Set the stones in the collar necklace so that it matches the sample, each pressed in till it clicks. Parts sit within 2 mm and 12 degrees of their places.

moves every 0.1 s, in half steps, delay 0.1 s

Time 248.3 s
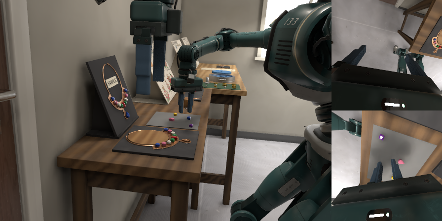C515 R524573527500600500405500470024e569507587 L496521375500600500516499599110e565469346

R515514531500512500500
R509508515
R503502505
hold
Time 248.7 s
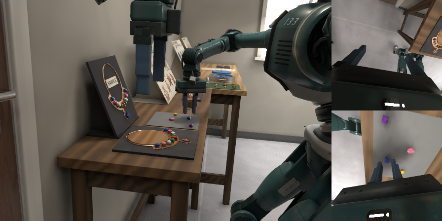C515 R527576534500600500402500480024e576507591 L496521375500600500516499599110e565469346

hold
R500512500500502500500e495496497
R500524500e495500497
R498524500e497508497
R500518500500500500484
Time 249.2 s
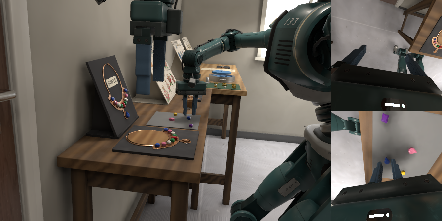C515 R528579534500600500402500480024e575507591 L496521375500600500516500599110e565468346

hold
hold
hold
hold
